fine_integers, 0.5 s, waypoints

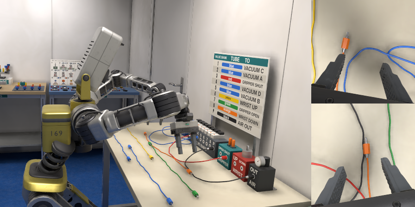R 449 -205 84, 7 -37 -93, -99 -16 -1, 60. L 450 253 82, 6 36 -93, 98 -18 0, 60. Base. Camera -87 -1348 521, 31 93 -19, 95 -31 6
44856,-20541,8431,21810,-18598,4312,5953,44977,25340,8241,-22016,-18397,-4177,5970,0,0,0

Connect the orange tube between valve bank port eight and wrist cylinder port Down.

43800,-20452,6742,20298,-19987,3926,5953,43931,26505,6570,-20651,-19749,-3843,5970,0,-1,1
